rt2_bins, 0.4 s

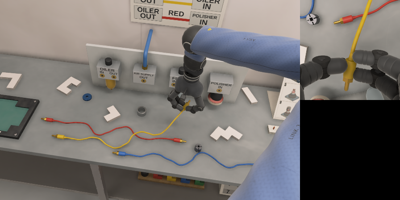R 805 -257 1035, -1 0 -100, 32 95 0, 7, tips 0 -15 158, 15 13 159, -15 15 159. Base. Camera 77 -196 1883, 66 8 -75, 16 -99 3

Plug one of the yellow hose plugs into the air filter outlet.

0 159 128 120 128 128 187 255 128 128 128 128 128 128 128 128 128 128 128 128
